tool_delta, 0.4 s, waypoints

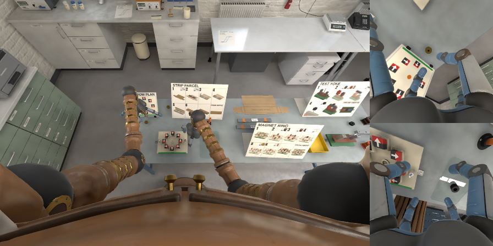R 73 997 399, 0 100 0, 90 0 -44, 133, tips 0 -80 179, 70 0 179, 0 72 179, -70 0 179. L -323 971 546, 0 100 0, 0 0 -100, 45, tips 0 32 178, 146 0 158, 0 -32 179, -146 0 157. Base. Head 0 63. Camera 1105, 0 89 45, 100 0 0

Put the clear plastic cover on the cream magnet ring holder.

R516568498500500524467t500517500i481500500m500481500r519500500 L500500500500500500501t500500500i499500500m500500500r500500501 B500500500
